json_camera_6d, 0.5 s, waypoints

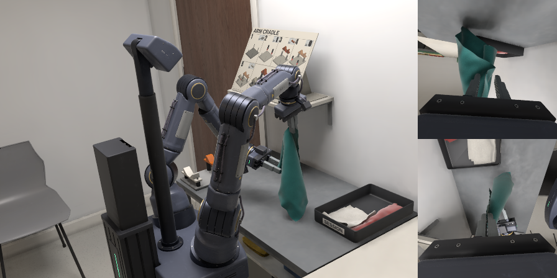R 299 -36 1631, 21 76 62, -79 50 -35, 2. L 273 111 1764, 79 41 -45, 59 -34 73, 32. Base. Camera 913, -11 -93 -35
{"right": {"position": [0.299, -0.036, 1.631], "rotation": [0.578, 0.415, -0.703, -0.789, 0.503, -0.353], "gripper": 0.002}, "left": {"position": [0.273, 0.111, 1.764], "rotation": [-0.147, 0.845, 0.515, 0.589, -0.343, 0.731], "gripper": 0.032}, "base": [0.000, 0.000, 0.000]}

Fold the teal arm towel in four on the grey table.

{"right": {"position": [0.299, -0.036, 1.631], "rotation": [0.579, 0.414, -0.702, -0.789, 0.503, -0.354], "gripper": 0.001}, "left": {"position": [0.275, 0.112, 1.762], "rotation": [-0.148, 0.845, 0.514, 0.589, -0.343, 0.732], "gripper": 0.025}, "base": [0.000, 0.000, 0.000]}
